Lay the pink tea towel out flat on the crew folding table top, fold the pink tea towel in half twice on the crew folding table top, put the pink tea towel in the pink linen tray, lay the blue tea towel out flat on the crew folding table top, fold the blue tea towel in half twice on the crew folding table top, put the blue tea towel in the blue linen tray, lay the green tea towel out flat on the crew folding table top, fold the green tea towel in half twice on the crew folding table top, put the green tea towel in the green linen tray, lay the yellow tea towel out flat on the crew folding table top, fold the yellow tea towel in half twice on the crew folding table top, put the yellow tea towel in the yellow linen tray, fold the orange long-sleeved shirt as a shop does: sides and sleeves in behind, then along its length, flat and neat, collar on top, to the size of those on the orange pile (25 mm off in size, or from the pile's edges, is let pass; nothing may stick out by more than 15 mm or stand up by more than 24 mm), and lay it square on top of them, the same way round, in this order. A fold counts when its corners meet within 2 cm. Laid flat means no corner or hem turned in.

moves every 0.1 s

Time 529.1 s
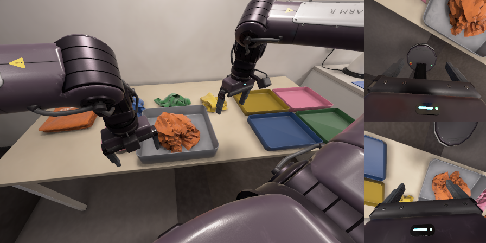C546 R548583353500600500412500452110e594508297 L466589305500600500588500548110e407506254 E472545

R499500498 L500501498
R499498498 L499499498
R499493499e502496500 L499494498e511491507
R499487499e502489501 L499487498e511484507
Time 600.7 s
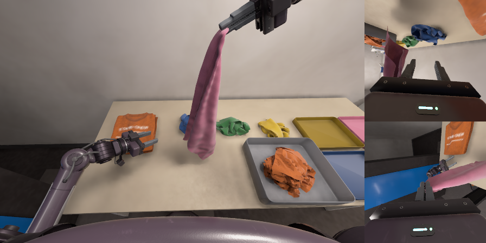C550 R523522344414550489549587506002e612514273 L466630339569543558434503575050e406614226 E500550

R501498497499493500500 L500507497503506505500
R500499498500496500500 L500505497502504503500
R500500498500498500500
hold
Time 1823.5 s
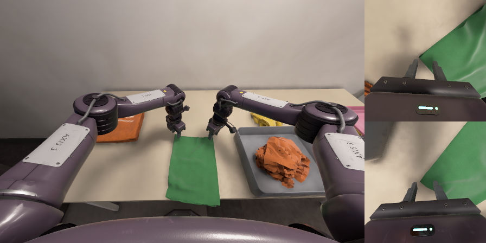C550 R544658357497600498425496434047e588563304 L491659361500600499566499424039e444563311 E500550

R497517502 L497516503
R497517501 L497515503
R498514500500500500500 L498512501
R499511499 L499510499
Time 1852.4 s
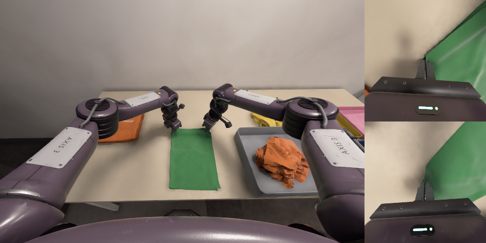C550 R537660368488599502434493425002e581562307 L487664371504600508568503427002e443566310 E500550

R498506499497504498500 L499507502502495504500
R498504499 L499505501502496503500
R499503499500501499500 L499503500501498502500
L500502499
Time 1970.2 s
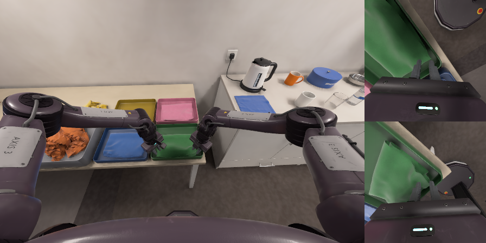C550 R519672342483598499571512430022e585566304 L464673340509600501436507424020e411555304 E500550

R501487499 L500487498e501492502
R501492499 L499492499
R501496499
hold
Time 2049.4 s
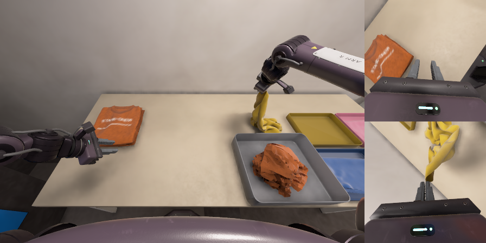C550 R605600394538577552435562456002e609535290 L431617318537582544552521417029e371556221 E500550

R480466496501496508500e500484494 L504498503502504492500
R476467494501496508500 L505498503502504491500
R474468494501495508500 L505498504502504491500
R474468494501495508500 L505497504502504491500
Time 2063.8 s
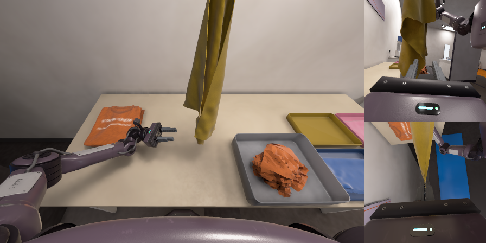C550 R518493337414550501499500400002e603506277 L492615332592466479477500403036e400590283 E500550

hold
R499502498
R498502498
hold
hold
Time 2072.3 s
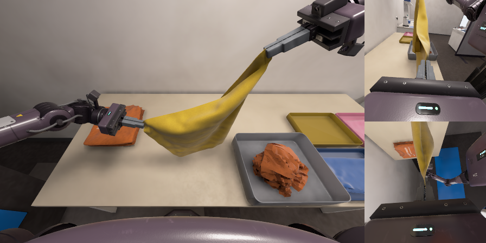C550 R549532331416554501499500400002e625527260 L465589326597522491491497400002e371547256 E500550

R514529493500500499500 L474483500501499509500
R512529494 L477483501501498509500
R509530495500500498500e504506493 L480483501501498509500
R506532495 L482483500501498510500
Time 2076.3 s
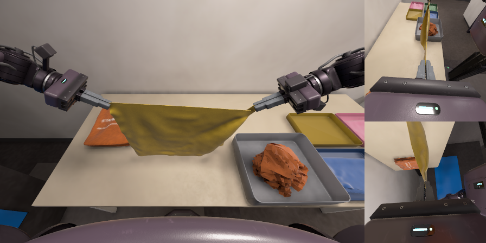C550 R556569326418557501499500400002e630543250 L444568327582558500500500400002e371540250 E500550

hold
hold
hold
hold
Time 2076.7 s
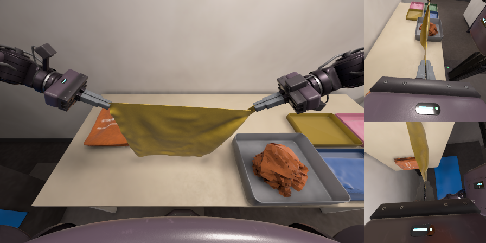C550 R556569326418557501499500400002e630543250 L444568327582558500500500400002e371540250 E500550

hold
R501500501499501499500 L498501500
R501500503498502499500 L498501502500499500500
R500500506497505499500 L498501506501498501500
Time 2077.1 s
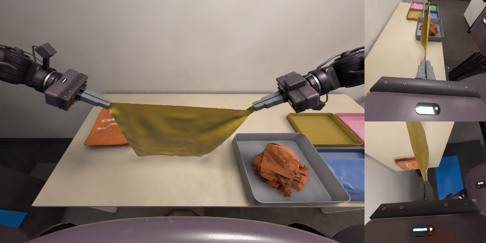C550 R556569327418557501497498400002e630543250 L444568328582558501501501400002e371540251 E500550

R499500509495508500500 L498501509502497502500
R500501512493511500500 L498502512502497502500
R500501514491513500500 L498502514503497502500
R500500515490514500500 L498502516503496502500
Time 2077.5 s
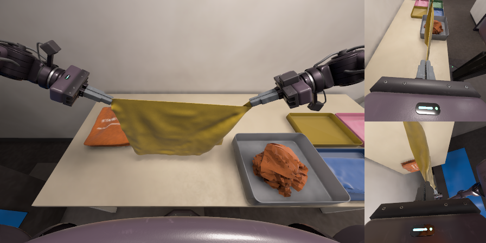C550 R555570333419557508481486403002e630543251 L443568334579561506505504400002e372539253 E500550

R500500516490514500500 L498502517503495502500
R500500517491514500500 L498501517504496502500
R499501517491514500500 L497501517504496502500
R499501516490515500500 L497502516504496502500
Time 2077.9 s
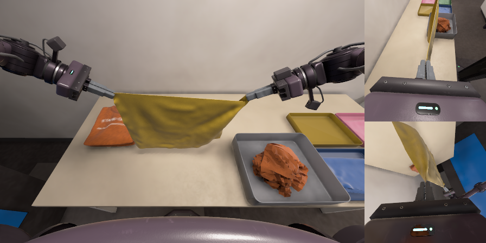C550 R555570341421559516462473412002e630542253 L442569342577563514510509401002e372537255 E500550

R499500516490515500500 L497502516504496502500
R499499516490514500500 L497502516503496502500
R499499517491514501500 L498503516503495502500
R500500517491514501500 L498503517503495502500
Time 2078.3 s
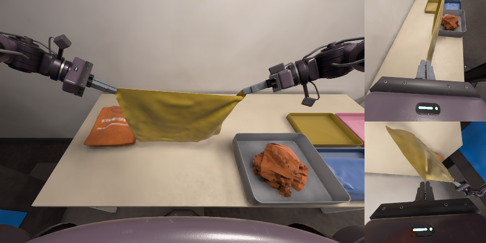C550 R554570348424561524445461426002e629540256 L441569349574564521516514402002e373536257 E500550

R500501516490514500500e496490511 L498502517504496503500
R499501516490515500500 L498502517504496503500
R499501516491515500500 L498502516504496502500
R500502517492514501500 L498502518504496503500
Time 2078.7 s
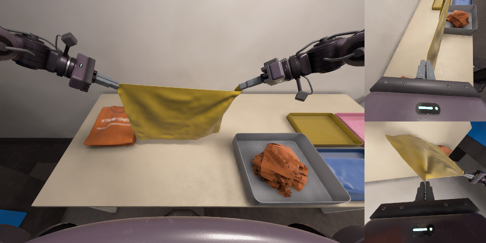C550 R554571356430565530431451446002e627538260 L440570357570566529520520404002e375534260 E500550

R500503519493514502500 L499502519504495503500
R500503521494515503500 L500504521505495503500
R499504522495516503500 L500505523506495504500
R499504523496516503500 L500505523506495505500
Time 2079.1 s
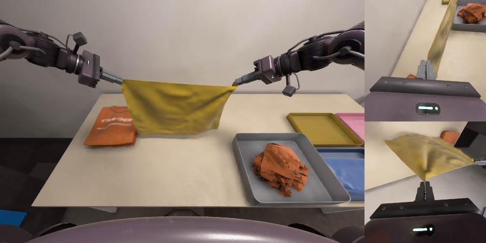C550 R553572366435565539424444468002e625537265 L440572367563567538526528408002e376533264 E500550

R500504524496516504500 L500505522506495505500
R500504523496516504500 L500505522506495504500e507493512
R500505523497516504500 L501505523507495504500
R500505523497516503500 L500505523507495504500
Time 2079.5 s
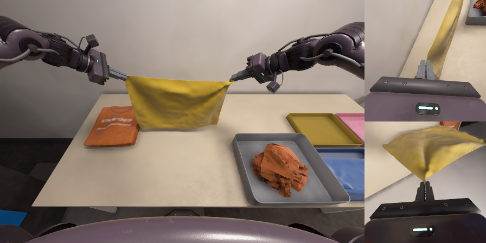C550 R553574375441564549422438487002e623537270 L440574376557568547529537412002e379532269 E500550

R500505522496516503500 L499505523506495504500
R500505522496516504500e490494516 L499504523506495504500
R501505522497515504500 L500504522506495504500
R501504519497513503500 L501504518505496504500
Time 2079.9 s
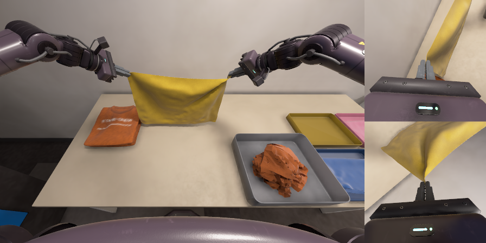C550 R554576386450565558425434510002e620536275 L440576387549566557533546418002e382531274 E500550

R500504514497511502500 L500503514504496503500
R501502509499507501500 L500501509503497502500
R501501505500504501500 L500501504
L500500500501500501500
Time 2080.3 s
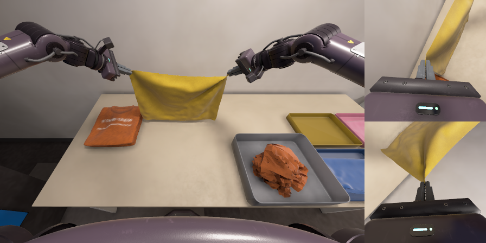C550 R554578391456565562429433520002e617536279 L440577392544566561534551421002e384531277 E500550

hold
hold
hold
hold
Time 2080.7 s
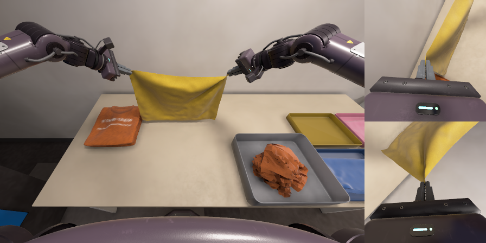C550 R554578391456565562429433520002e617536279 L440577392544566561534551421002e384531277 E500550

hold
R501500499
hold
hold
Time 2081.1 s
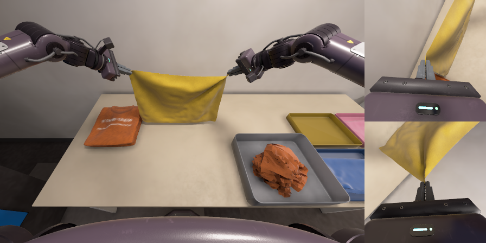C550 R554578391456565562429433520002e617536279 L440577392544566561534551421002e384531277 E500550

hold
hold
hold
hold
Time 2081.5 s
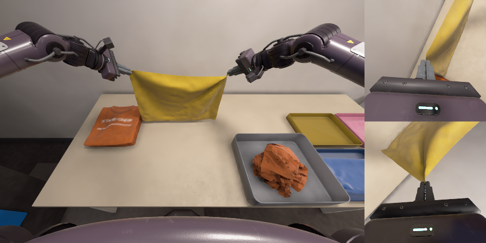C550 R554578391456565562429433520002e617536279 L440577392544566561534551421002e384531277 E500550

R500500499
hold
hold
R500500498500501500500
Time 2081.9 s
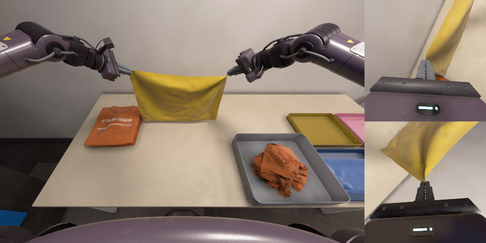C550 R554577391456565562429433520002e617536279 L440577392544566561534551421002e384531277 E500550

hold
hold
hold
hold
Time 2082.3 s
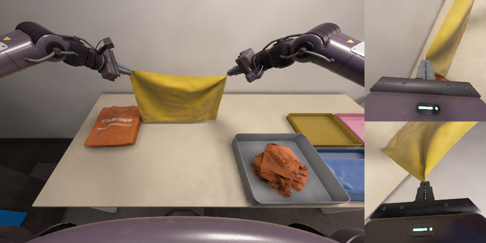C550 R554577391456565562429433521002e617536279 L440577392544566561534551421002e384531277 E500550

hold
hold
hold
hold
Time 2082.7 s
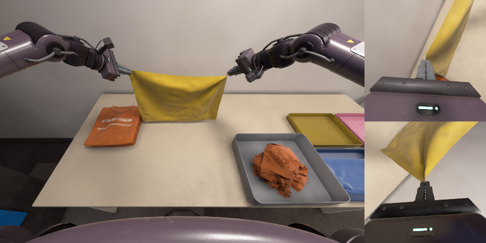C550 R554577391456565562429433521002e617536279 L440577392544566561534551421002e384531277 E500550

hold
hold
hold
R500503496499500500500 L500502496
R500505492499499500500 L500505492
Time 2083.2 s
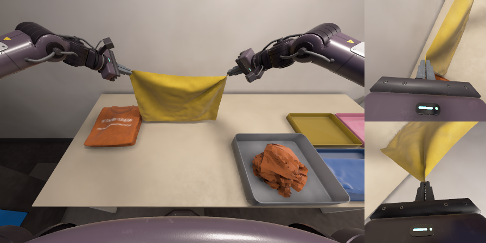C550 R554577391456565562429433521002e617536279 L440577392544566561534551421002e383531276 E500550

R500510486498498500500 L500509486499502501500
R501513480497498500500 L501513481498503501500
R501516477496498500500 L500515477497504501500
R500516476496498500500 L500516475497504501500
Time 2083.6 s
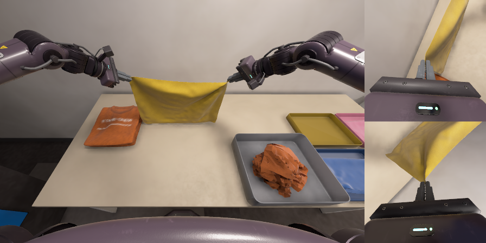C550 R554583383455568558428434521002e620538275 L440582384546568557530549418002e380533273 E500550

R500517475496497500500 L500516474497504501500e495501491
R501517473495497499500 L499518473497505502500
R500517471495497499500e505500490 L500517472497505502500
R499517471496497499500 L500517471497505502500
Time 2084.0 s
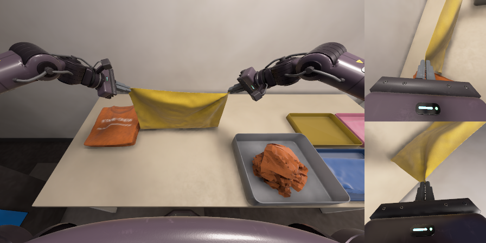C550 R554590372453572551427436523002e623540270 L440589373548571551524546414002e377535267 E500550

R500516471496497499500 L500516472497505502500
R500518471495497498500 L500517472497506503500
R500520472495497498500 L501520472497506503500
R500522473495498497500 L501522472497506503500
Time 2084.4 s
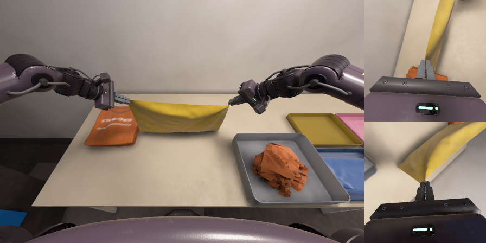C550 R554597360453576544424439523002e626542265 L441597361549575544515543411002e374538262 E500550

R500523474495498497500 L500524473498507504500
R500524474496498497500 L499524474499507504500
R500524475496498497500 L499524474498507504500
R500524475496498497500 L499524474498507504500
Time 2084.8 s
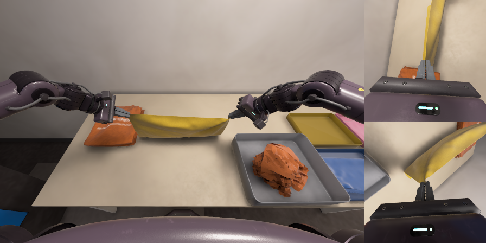C550 R554607349455581538421444525002e628545261 L440607350548579537503541409002e372542257 E500550

R500524475495498496500 L499524474498507504500
R500525474495498496500 L499525474498507504500
R500524474496497496500e501500497 L500525474499507505500
R500524474496497497500e501500497 L501525474499507504500
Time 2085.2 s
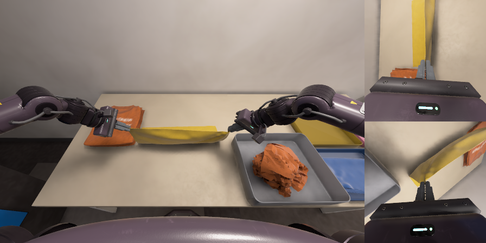C550 R554618338459586530417451525002e629546259 L440617339547583530491538408002e371545254 E500550

R499524474496498497500 L500525474498506504500
R499526473495498496500 L499525474498506504500
R500526473496498496500 L500524474499507504500
R502525474496498496500 L500523474499507505500
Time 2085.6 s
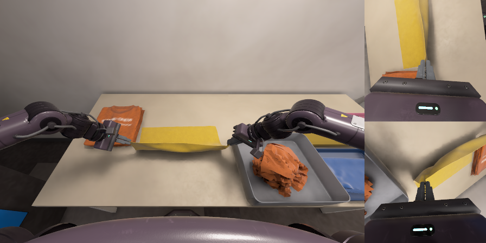C550 R554629327462589524414457526002e629548258 L440628328544586524480535409002e370548251 E500550

R502523475496498496500 L500522475498507505500
R501522477496499495500 L499520477498507505500
R500521478496499495500 L500519478499507505500
R500519479497498494500 L500519479499507506500
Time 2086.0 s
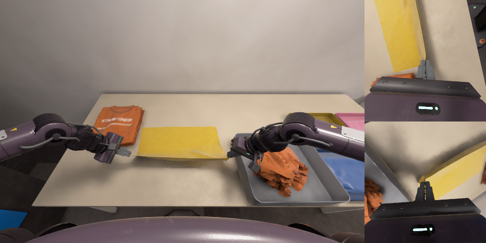C550 R554638317468593517410464526002e629550259 L440637318540590517467531411002e370549250 E500550

R499518479497498494500 L500519479499507506500
R499519478496499494500 L500519478498507506500
R500520478496499494500e497498512 L500520478498507505500e500506503
R500519478497498494500 L500520478499507505500e500506502
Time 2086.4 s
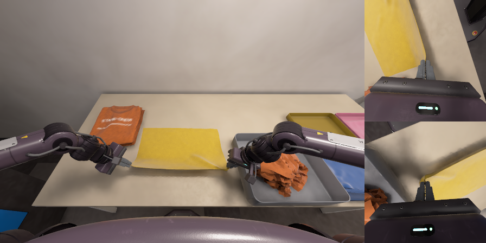C550 R554645309475596512407473526002e627550263 L440644310534593512457526414002e370550252 E500550

R500518479497498495500e497499509 L500519479499507506500e501504504
R500518479496499495500e496509509 L500517481499507506500
R500517483497499495500 L500517482498506505500
R500515486498498495500 L500514486499505505500
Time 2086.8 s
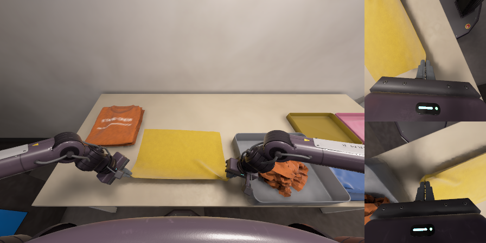C550 R554653300483598507405482525002e626553267 L440652301526596506445520419002e371552254 E500550

R500512488498498496500 L500512487499504505500
R501512488498499496500 L500513487499504504500
R501512488498499496500 L500512487499504504500
R500512488498499496500e495509508 L500511488498505505500
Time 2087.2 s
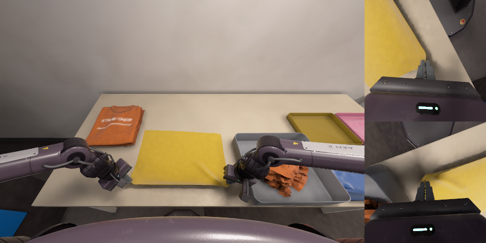C550 R554658295489599503403489523002e623555272 L440657296520598503439515422002e372553258 E500550

R500511489498499496500 L501511489498505505500e504503512
R501511490498499497500e495506509 L501510490499504504500e503505507
R501508493499499498500 L500509491500502503500e501502506
R501505494499499498500 L499504495500501502500
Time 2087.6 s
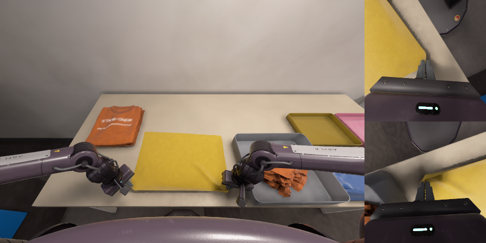C550 R554663291494600500403494522002e622559275 L440662291514599501434510425002e373555262 E500550

R500501497 L500501497
R500502498
hold
hold
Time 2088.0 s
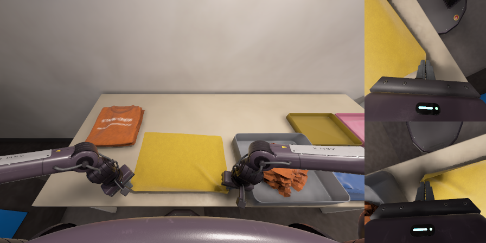C550 R554663291495600500402495521002e621559276 L440662291514599500434509426002e374555262 E500550

hold
R501501498 L500502498
R501502497 L499502497500501501500
R501503494 L499503496
R501503492500500499500 L499504494500501502500
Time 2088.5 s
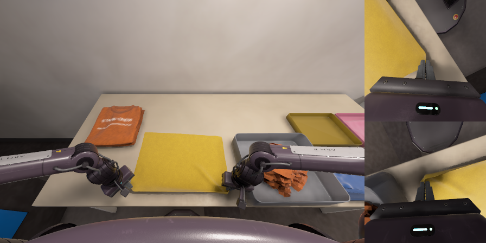C550 R554664289495600500402495521002e621559275 L440663290513599500433509426002e374556263 E500550

R502504490 L499505493500502502500
R502504490 L499506493500502502500
R502504490500500499500 L498506493501501503500e500504499
R502505491e502504496 L498506493501501503500e500505498
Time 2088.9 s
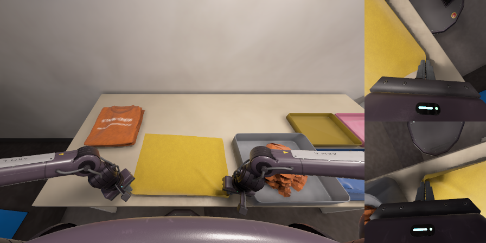C550 R554665286496600500402496522002e622560274 L440665288510600500431507428002e374557263 E500550

R502506492e503506494 L498506494500501502500
R503506493e502505494 L498506496500501502500
R503505494 L498506497500501502500
R503506494 L498506497500501502500
